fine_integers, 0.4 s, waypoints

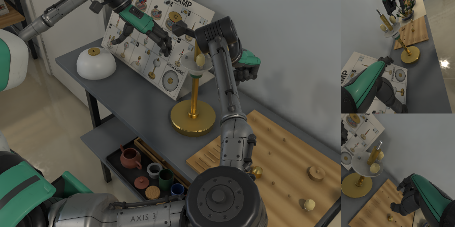R 578 -240 219, 1 -7 -100, 100 3 0, 24, tips 15 20 125, 15 74 126, 6 43 73, -10 40 64, -22 40 56. L 608 92 152, -3 2 -100, -39 92 3, 96, tips 15 36 106, 21 -130 107, 4 -130 108, -12 -130 105, -30 -123 86. Base. Camera -13 -540 770, 55 45 -71, 64 -77 1
57795,-24044,21878,21537,22181,-667,2404,1496,1965,12479,1528,7400,12565,629,4338,7297,-1007,4015,6399,-2192,3970,5632,60804,9218,15216,6245,-30480,-359,9600,1527,3646,10616,2096,-12957,10666,388,-13047,10829,-1214,-13038,10465,-3005,-12267,8627,0,0,0

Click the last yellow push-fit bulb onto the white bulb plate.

55840,-38279,13616,19715,22990,-1384,2432,1510,1922,12432,1525,7385,12562,638,4348,7375,-1006,4010,6627,-2173,3974,5902,60803,9228,15194,6246,-30483,-370,9600,1532,3626,10611,2137,-13034,10657,377,-13072,10767,-1246,-13114,10475,-3091,-12433,8373,-6,6,-1
